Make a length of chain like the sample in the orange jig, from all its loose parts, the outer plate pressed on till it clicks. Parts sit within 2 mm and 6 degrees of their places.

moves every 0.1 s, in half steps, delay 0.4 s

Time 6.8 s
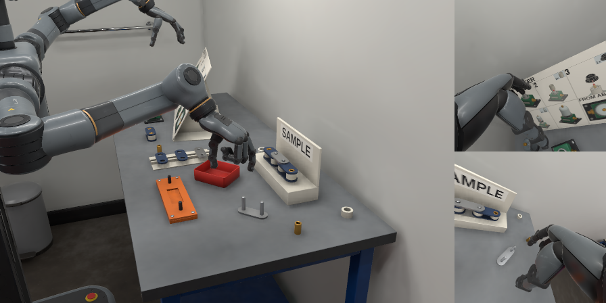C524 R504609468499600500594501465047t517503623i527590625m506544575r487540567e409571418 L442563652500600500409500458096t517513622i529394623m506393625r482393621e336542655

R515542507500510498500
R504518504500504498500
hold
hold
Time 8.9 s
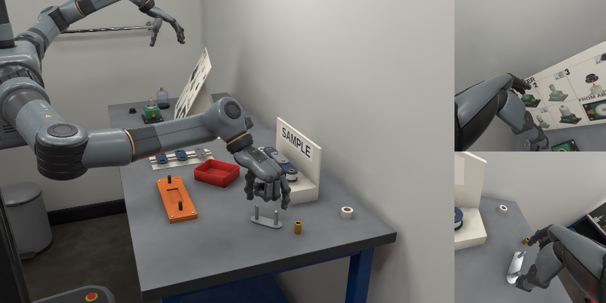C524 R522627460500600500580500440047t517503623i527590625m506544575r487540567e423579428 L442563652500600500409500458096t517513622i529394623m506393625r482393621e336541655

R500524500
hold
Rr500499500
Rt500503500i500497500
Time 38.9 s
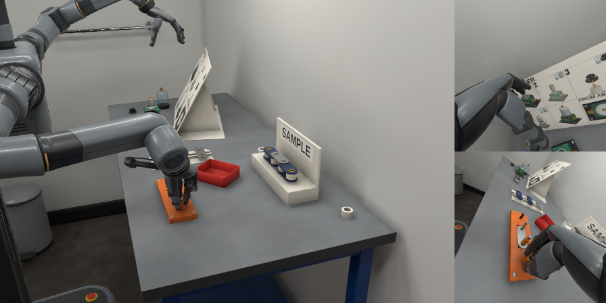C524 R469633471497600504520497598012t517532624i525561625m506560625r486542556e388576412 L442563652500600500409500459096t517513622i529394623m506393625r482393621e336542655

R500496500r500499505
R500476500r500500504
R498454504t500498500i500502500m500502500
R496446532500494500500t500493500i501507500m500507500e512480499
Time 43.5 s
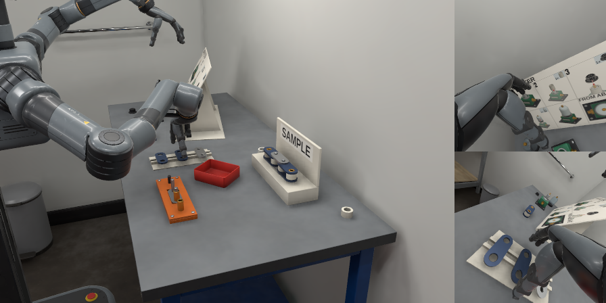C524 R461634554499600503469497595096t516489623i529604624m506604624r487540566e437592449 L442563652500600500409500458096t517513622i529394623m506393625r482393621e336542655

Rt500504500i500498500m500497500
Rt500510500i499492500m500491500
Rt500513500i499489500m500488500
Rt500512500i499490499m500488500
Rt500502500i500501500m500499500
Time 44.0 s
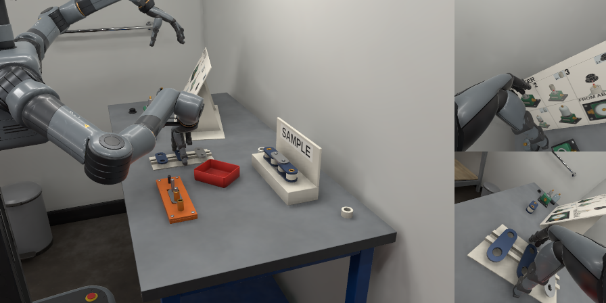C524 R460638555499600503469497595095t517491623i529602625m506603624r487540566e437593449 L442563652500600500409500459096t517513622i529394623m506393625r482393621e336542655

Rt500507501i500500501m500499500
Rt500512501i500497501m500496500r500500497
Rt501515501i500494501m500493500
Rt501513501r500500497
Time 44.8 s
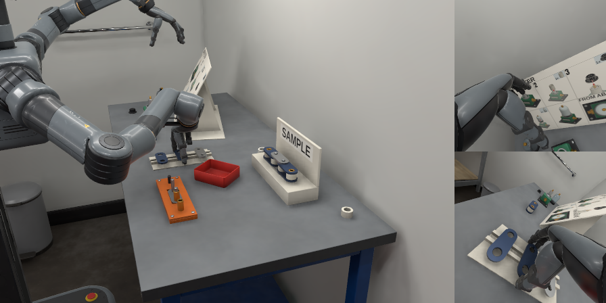C524 R460638554499600503469497595077t517501624i528595625m506595624r487540564e437593449 L442563652500600500409500459096t517513622i529394623m506393625r482393621e336542655

R500496500
R500476500
R500452494r500501498
R502438472
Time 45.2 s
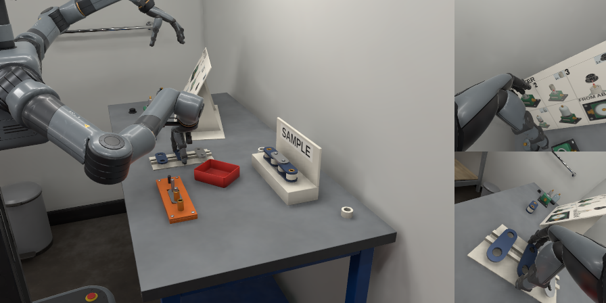C524 R460638555499600503469497595077t517501624i528595625m506595625r487540561e437593449 L442563652500600500409500459096t517513622i529394623m506393625r482393621e336542655

R504438448
R506460421r500501499e474454442 L500498498
R507484405
R509498399
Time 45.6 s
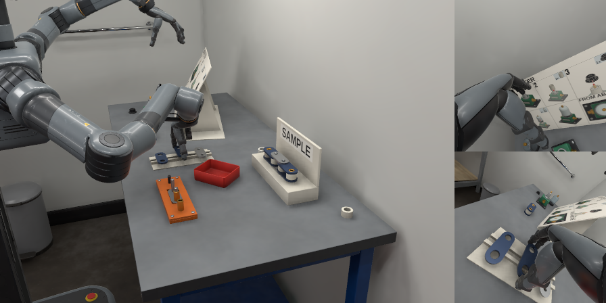C524 R461631553499600503469497595077t517501624i528594625m506595625r487541558e437589447 L442563652500600500409500458096t517513622i529394623m506393625r482393621e336542655

R511500399
R509502399
R509502401 L498500502
R510500397
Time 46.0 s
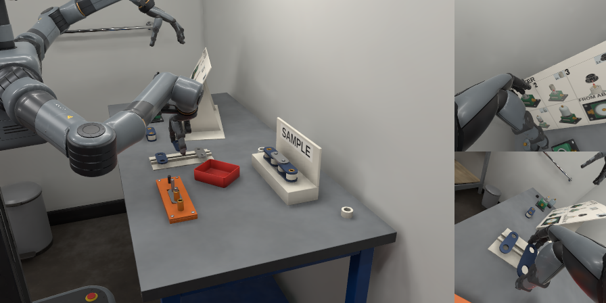C524 R462624539499600503469497595077t517501624i528594625m506595625r487542557e432582437 L442563652500600500409500459096t517513622i529394623m506393625r482393621e336542655

R510500397e454428471
R508500397e454430477
R508500397e456454481
R509502399
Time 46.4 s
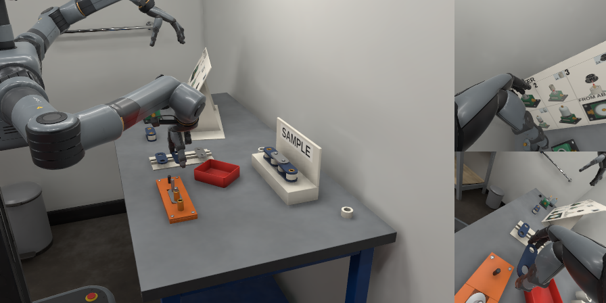C524 R465624514499600504469496595077t517501624i528594625m506595625r487542557e417568423 L442563652500600500409500459096t517513622i529394623m506393625r482393621e336542655

R509504403
R508510419
R504516444498500500500e481514491
R502512472 L500500500
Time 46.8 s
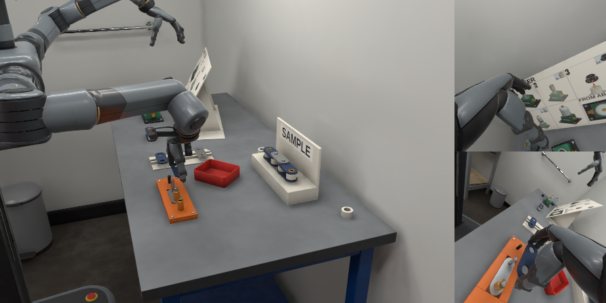C524 R467624492499600504469496595077t517501624i528594625m506595625r487542557e407559418 L442563652500600500409500459096t517513622i529394623m506393625r482393621e336542655

hold
hold
L500500500
R500500498
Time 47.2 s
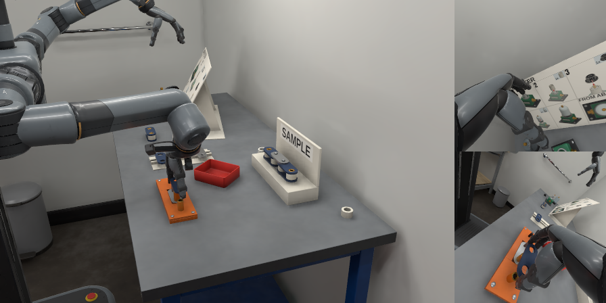C524 R468626477499600504469496595077t517501624i528594625m506595625r487542557e403563415 L442563651500600500409500458096t517513622i529394623m506393625r482393621e336542655

R498504496498500500500
R498508496
R498514498
R498520500
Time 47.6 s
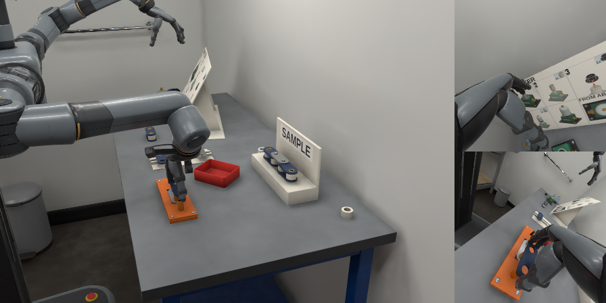C524 R468626477499600503469497595077t517501624i528594625m506595625r487542557e403562415 L442563652500600500409500459096t517513622i529394623m506393625r482393621e336542655

R500520500
R500514500
R500514500
R500518500e508496503
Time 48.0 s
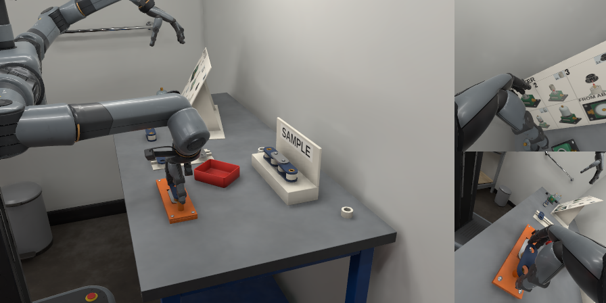C524 R468629477499600502469498595077t517501624i528594625m506595625r487542557e403563415 L442563652500600500409500459096t517513622i529394623m506393625r482393621e336542655

R500518500
R500516500
hold
R500502498
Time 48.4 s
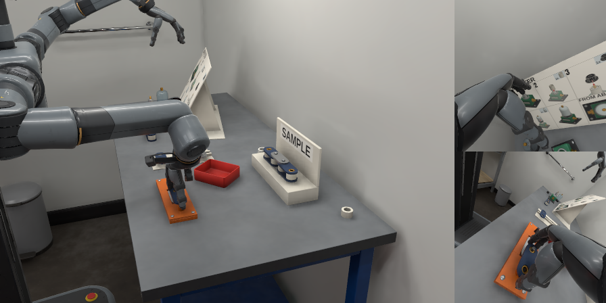C524 R468633477499600502469498595077t517501624i528594625m506595625r487542557e404563416 L442563652500600500409500459096t517513622i529394623m506393625r482393621e336542655

hold
hold
R500500500t501507500i500497500m500496500
Rt500499500i500499500m500499500
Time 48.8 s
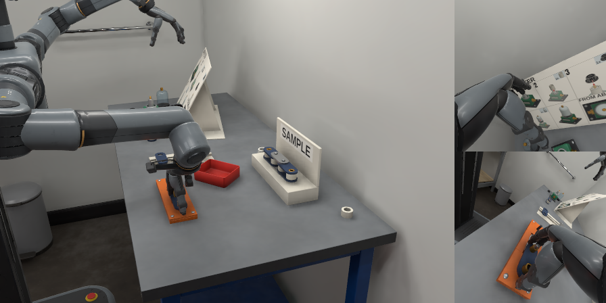C524 R468635477499600502469498595077t517501624i528594625m506595625r487542557e404563416 L442563652500600500409500459096t517513622i529394623m506393625r482393621e336542655

Ri500501500m500501500
Rt500499500i500502500m500502500
Rt500498500i500502500m500502500
Rt500497500i500503500m500503500
Rt500494500i500503500m500504500r500499504
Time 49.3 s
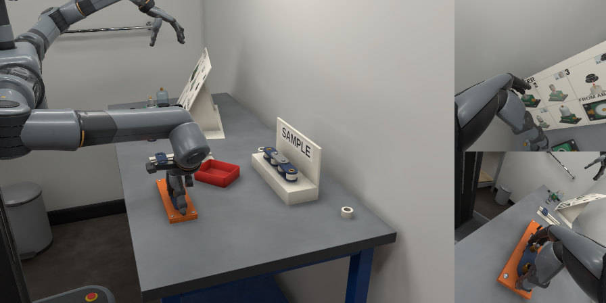C524 R468636477499600502469498595078t517501624i528595625m506595625r487542557e404563416 L442563652500600500409500459096t517513622i529394623m506393625r482393621e336542655

Rr500499505
Rr500500507
Rr500499506
R500490500r500499505
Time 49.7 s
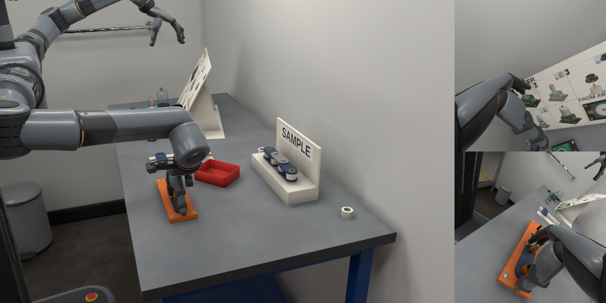C524 R468635477499600502469498595083t517498624i528598625m506598625r487542557e404563416 L442563652500600500409500459096t517513622i529394623m506393625r482393621e336542655

R500474500
R498454500
R498438500
R498436500e496490498
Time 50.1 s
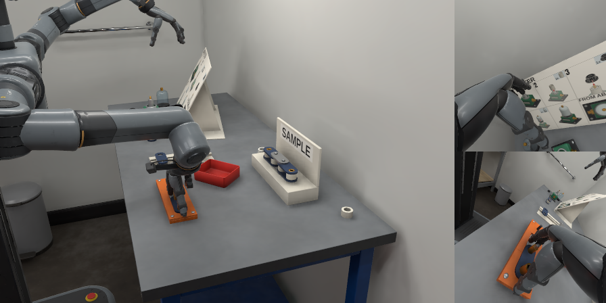C524 R468635477499600502469498595090t517493624i528600625m506601625r487540564e404563416 L442563652500600500409500459096t517513622i529394623m506393625r482393621e336542655

R500450500
R500470500
hold
R500498500
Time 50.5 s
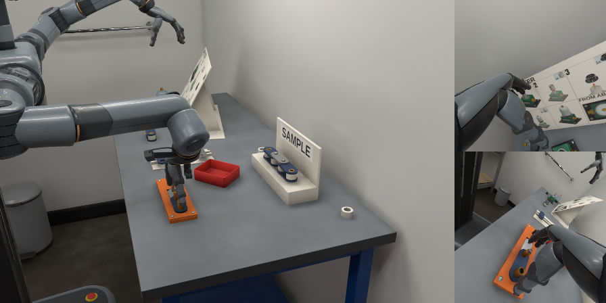C524 R468624477499600502469498595090t517493624i528600625m506601625r487540566e402562415 L442563652500600500409500459096t517513622i529394623m506393625r482393621e336542655

hold
hold
B504500505
B517500516
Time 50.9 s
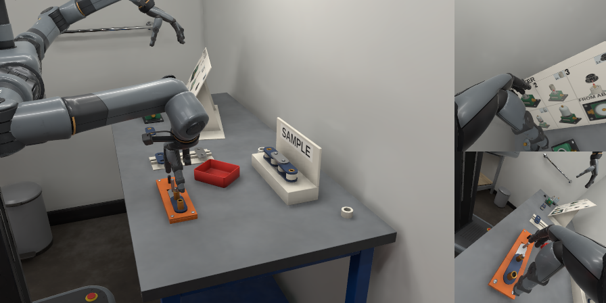C524 R468619477499600502469498595090t517493624i528600625m506601625r487540566e401562415 L442563652500600500409500459096t517513622i529394623m506393625r482393621e336542655

B532501532
R511504507498500502500 L511508507 B541502546
L511510511 B541503549
B532502538
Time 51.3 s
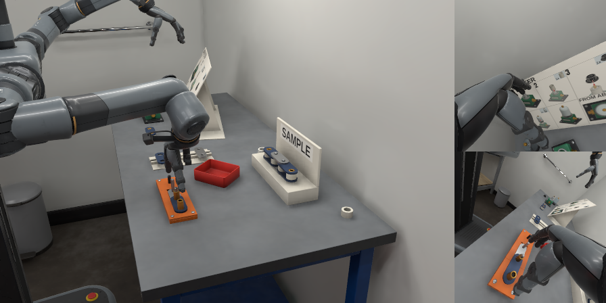C524 R469618478500600503468498595090t517493624i528600625m506601625r487540566e405562416 L443562653501600500409501458096t517513622i529394623m506393625r482393621e338542656

B516501521
hold
R485496485 L485488481
hold
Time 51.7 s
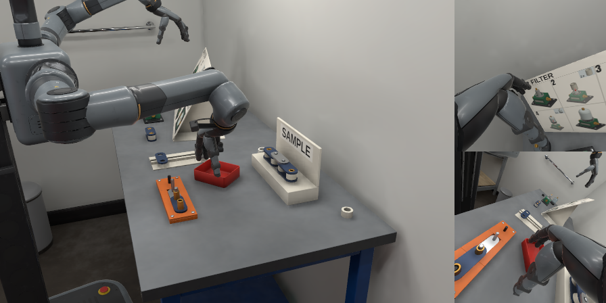C524 R491620503498600501458498591090t517493624i528600625m506601625r487540566e432561432 L445565674500600499415499448096t517513622i529394623m506393625r482393621e337542663

hold
hold
R504500504 L504504506
hold
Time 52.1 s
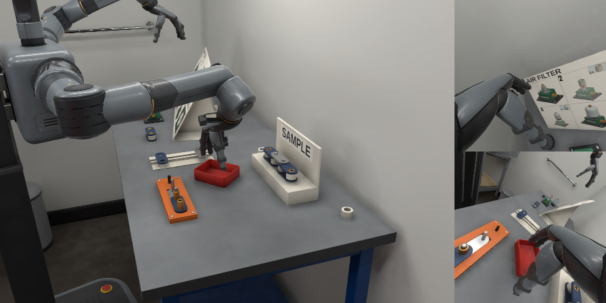C524 R490618503499600502456498590090t517493624i528600625m506601625r487540566e434561434 L441562673501600500415501447096t517513622i529394623m506393625r482393621e336542663

hold
hold
hold
Re500526498
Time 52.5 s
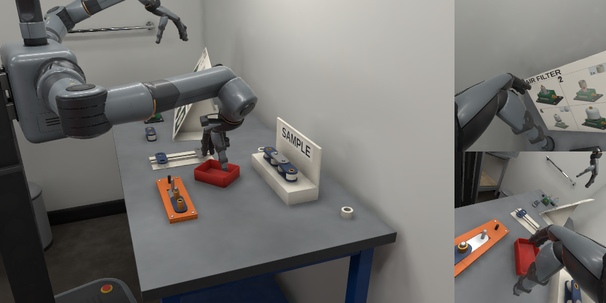C524 R491619503498600501457498590090t517493624i528600625m506601625r487540566e433561434 L443564674500600500415500447096t517513622i529394623m506393625r482393621e337542663

Re496554498 Le502500500
Re496570500
Re498576506
Re497576510
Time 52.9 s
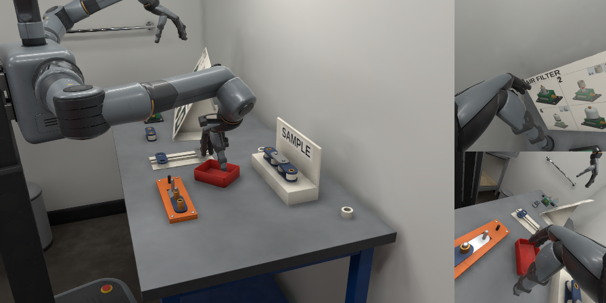C524 R491619503498600501457498590090t517493624i528600625m506601625r487540566e433563433 L443564674500600500415500447096t517513622i529394623m506393625r482393621e337542663

R500500500e499576516
R500500500t500501500i500499500m500499500e501576522
R501500510500506500500t500507500i499494500m500493500e503554520
R505502524500514500500t500512500i499489500m500488500e503522510
